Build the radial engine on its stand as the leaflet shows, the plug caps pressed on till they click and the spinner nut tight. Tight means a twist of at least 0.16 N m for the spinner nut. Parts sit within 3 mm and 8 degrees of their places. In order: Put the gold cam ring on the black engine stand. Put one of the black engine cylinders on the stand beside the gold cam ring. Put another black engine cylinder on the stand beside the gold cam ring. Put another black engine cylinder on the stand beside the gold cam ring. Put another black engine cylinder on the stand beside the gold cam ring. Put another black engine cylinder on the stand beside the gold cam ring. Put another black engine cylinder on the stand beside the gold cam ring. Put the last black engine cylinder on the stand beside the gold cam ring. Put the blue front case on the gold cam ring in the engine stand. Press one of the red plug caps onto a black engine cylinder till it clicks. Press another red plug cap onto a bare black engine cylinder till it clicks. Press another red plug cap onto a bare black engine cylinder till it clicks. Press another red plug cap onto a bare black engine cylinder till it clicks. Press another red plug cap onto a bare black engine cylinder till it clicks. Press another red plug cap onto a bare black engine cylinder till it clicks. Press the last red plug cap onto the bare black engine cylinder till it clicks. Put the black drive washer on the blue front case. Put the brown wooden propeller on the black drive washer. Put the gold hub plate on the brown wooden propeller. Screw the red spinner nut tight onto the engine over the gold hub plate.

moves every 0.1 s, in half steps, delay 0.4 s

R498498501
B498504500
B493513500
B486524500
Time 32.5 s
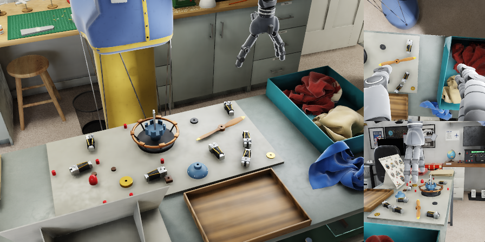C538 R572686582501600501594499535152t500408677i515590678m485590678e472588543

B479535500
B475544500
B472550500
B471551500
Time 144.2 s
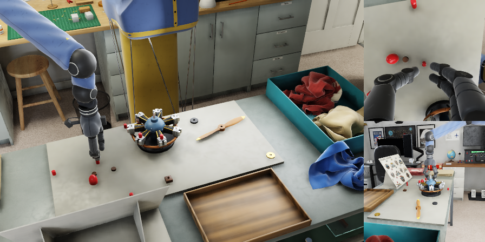C538 R419736505499600503486497599024t500476677i515522678m485523678e340608563

Rt500506500i500494500m500495500
R501498504t500506500i500494500m500495500
Rt500506500i500494500m500495500
Rt500506500i500494500m500495500
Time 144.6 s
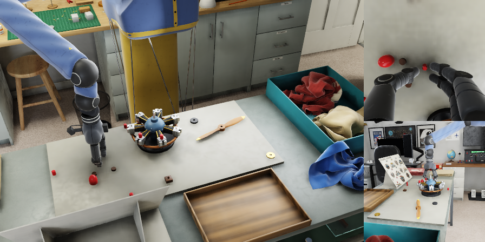C538 R420745505499600503486497599019t500479677i515520678m485521678e342611562

Rt500501500i500499500m500495500
Ri500499499m500495500
Rm500494500
Rt500504498i500496498m500499499
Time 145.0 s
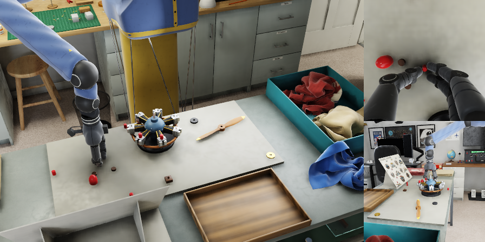C538 R420745505499600503486497599007t500485677i515514679m485515678e342612562

R501494502t500507498i500494498m500498499
R501484502i500493498m500499499
R505464505m500499499e497484503
R510444511e497474505
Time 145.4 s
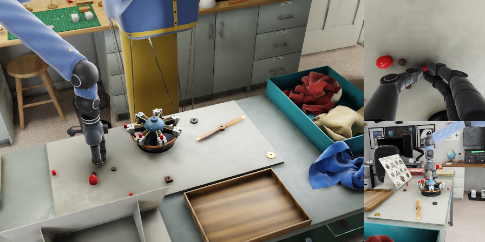C538 R420745505499600503486497599004t500485677i515514679m485509678e342612562

R528424528e501468504
R548416546502500501500e510464501
R565424557
R575442566503500503500
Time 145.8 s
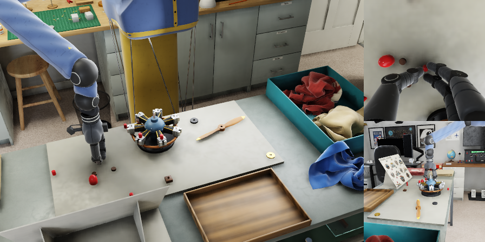C538 R420741506499600502486497599001t500488677i515515679m485508677e340608563

R580460573
R582470574504500501500e547486478
R568480564506500502500e545486479
R554488552e536494483
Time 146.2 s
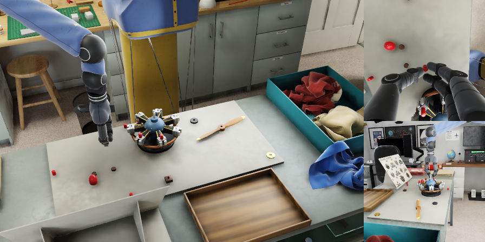C538 R431725516499600502486497599001t500488677i515515679m485508677e344600562

R534498534
R519504522
R506506510
R501504502
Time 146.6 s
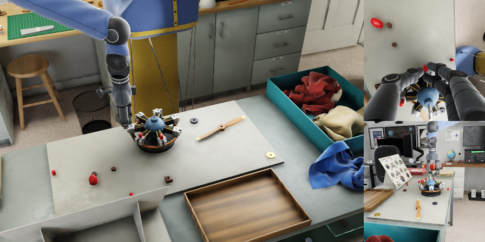C538 R447719530497600505486495599001t500488677i515515679m485508677e353597558

hold
hold
hold
R499502502
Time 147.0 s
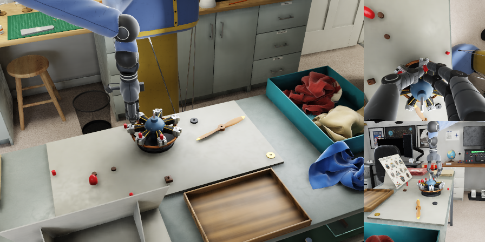C538 R450721534498600506486494599001t500488677i515515679m485508677e355598557

R500506500502500501500
R500508500
R501508502
R501506502
R501506502
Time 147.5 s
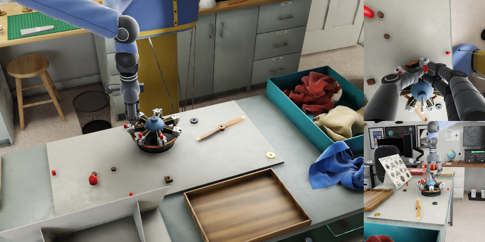C538 R450722533498600506486494599001t500488677i515515679m485508677e355599557

R501506502
R501504502
hold
R501498502
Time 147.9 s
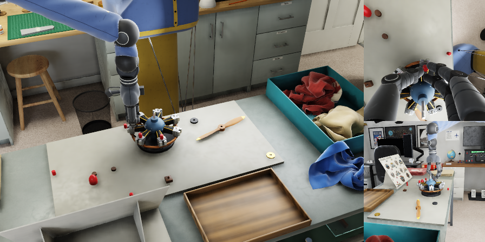C538 R450724533497600507486493599001t500488677i515515679m485508677e355600556

hold
hold
Rt500502499i500496499
R501496502t500499500i500499500
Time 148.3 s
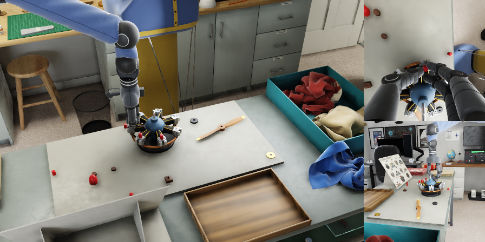C538 R450725533497600507486493599001t500488677i515515679m485508677e355600556

R501492502t500498500i500502500m500502500
R501490504t500497500i500503500m500503500
R501482504t500497499i500504499m500505500
R500476506t500493500i500506500m500508501
R496476514t500494500i500503499m500508501
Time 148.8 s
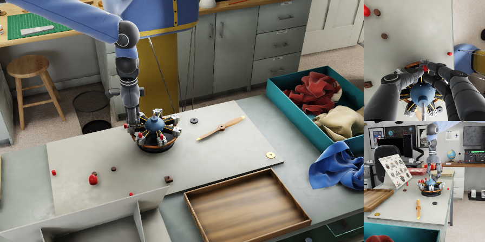C538 R450724533497600507486493599003t500486677i515516680m485508677e355600556

R492480523m500506501
R491488527i500499499e485496508
R491496525e492496506
R496502515m500501501e493506502
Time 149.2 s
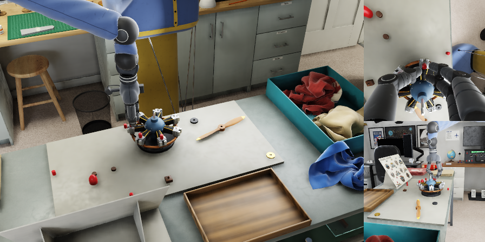C538 R449721534498600507486493599016t500480677i515521679m485516677e354598557

R500506506m500501500e498508499
R499508502m500501500e502506499
R499506502e498508499
R499506504
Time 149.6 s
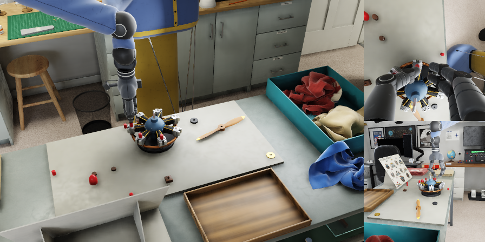C538 R448720539498600506486493599018t500479677i515520678m485519678e351598559

hold
hold
R487500494t500498501
R470496481t500494501i500503500m500503500
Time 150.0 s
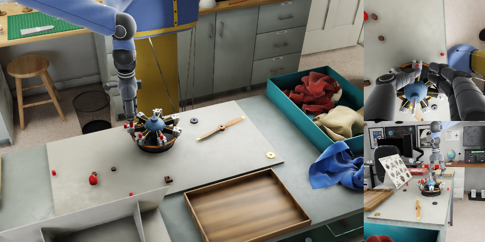C538 R448721538498600506486494599017t500480676i515520678m485519678e351598559

R442502462500500500500t500493501
R420508445498500499500t500497500i500502500
R409512438e447514529
R408514436498500499500t500501500e451514528
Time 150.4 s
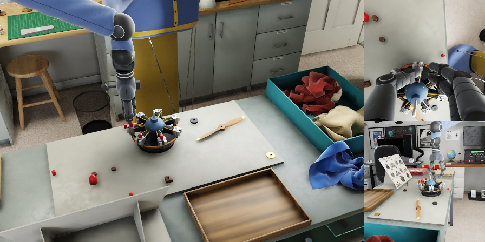C538 R444721536498600506486493599019t500478676i515520678m485520678e349598560

R407516431t500501500e453518527
R403520430496500501500e460518524
R401520430e463518523
R400516432496500501500e468520520
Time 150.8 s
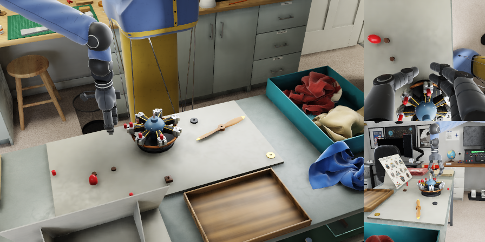C538 R425724522499600506486494599025t500475677i515522678m485522678e337601566

R400516434e473518517
R406516435496500501500e480516513
R421516446e488516507
R441518459496500501500e496516501
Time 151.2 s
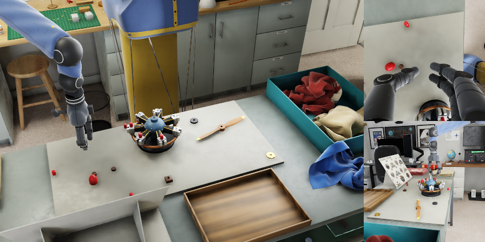C538 R403729506499600505486495599024t500476677i515522678m485522678e328605572

R465516476e501510498
R483514487
R497508495
R500504500
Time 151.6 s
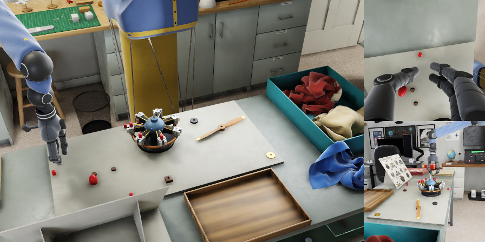C538 R385733494500600504486496599024t500476677i515522678m485522678e325608574

R501500502
hold
hold
R501516502
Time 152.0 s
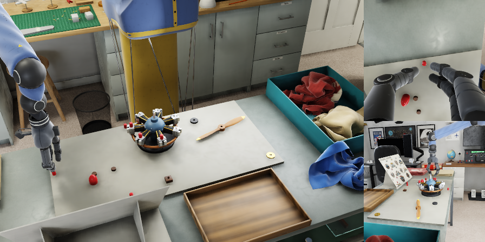C538 R383736492499600503486497599024t500476677i515522678m485522678e325609574

R501536502
R501540502e507534489
R501530502t500504500i500496500m500496500e502538494
R501516502t500505500i500495500m500495500e501528496
R503502503t500505500i500495500m500495500
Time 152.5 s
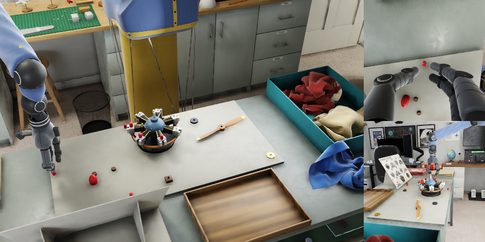C538 R383739492499600503486497599024t500476677i515522678m485522678e326611573

Rt500505500i500495500m500495500
R501496502t500505500i500495500m500495500
Rt500505500i500495500m500495500
Rt500505500i500495500m500495500
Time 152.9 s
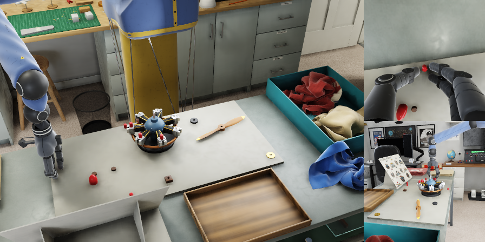C538 R383746492499600503486497599017t500480677i515519678m485519678e326615572

Rt500500499i500499500m500495500
Rt500499500m500495500
Rt500503499i500497499m500499500
R501494502t500507498i500495498m500499498
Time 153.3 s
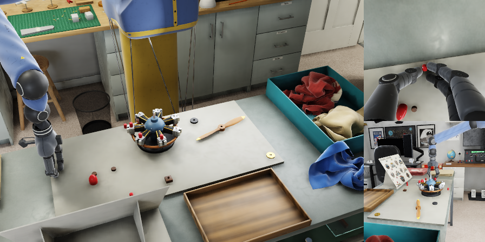C538 R383746492499600502486497599006t500485677i515514679m485513678e326615572

R505488505t500507498i500494498m500499498
R521474516
R541464532
R564458555502500501500
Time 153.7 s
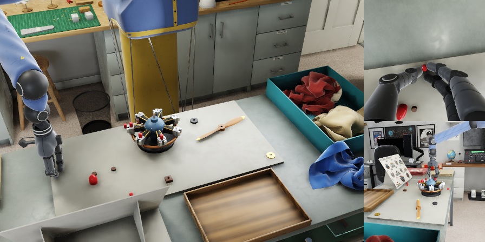C538 R383745492499600502486498599004t500485677i515514679m485509678e326615572

R582456572e510484494
R593456577e515478492
R595458579502500501500
R596460580504500501500
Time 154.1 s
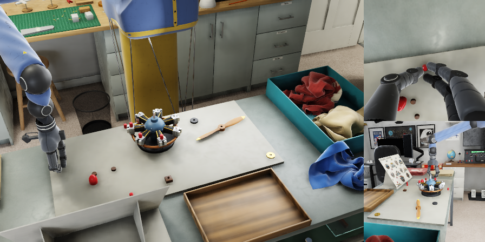C538 R389740496499600502486498599001t500487676i515514679m485508676e325613573

R597460578
R598458574e540480474
R598458576504500501500e545476471
R599460578e552478468
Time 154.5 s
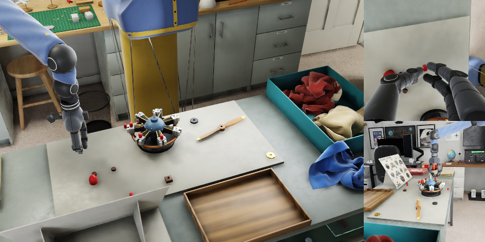C538 R409731513499600502486498599001t500487676i515514679m485508676e328609571

R599462578e554480469
R595464579504500499500e566456470
R591470578e572450472
R577482566504500501500e561474473
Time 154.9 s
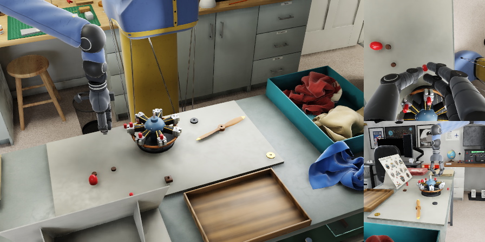C538 R430723530498600503486496599001t500487676i515514679m485508676e338604565

R562500556e554496475
R539514533
R517520515
R505516505
